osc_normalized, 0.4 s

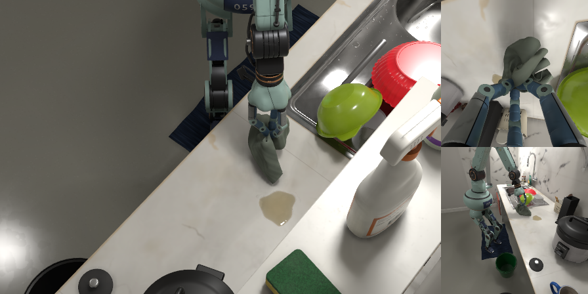R 495 -2 908, 33 0 -94, -11 99 -4, 1, tips 0 -6 147, 7 7 146, -8 6 147. Camera 1277 -142 2401, -45 1 -89, 8 100 -2

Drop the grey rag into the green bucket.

[0.377, 0.140, -0.250, 0.011, -0.018, 0.065, 0.36, 0.000, 0.000, 0.000, 0.000, 0.000, 0.000, 0.000, 0.000, 0.000]
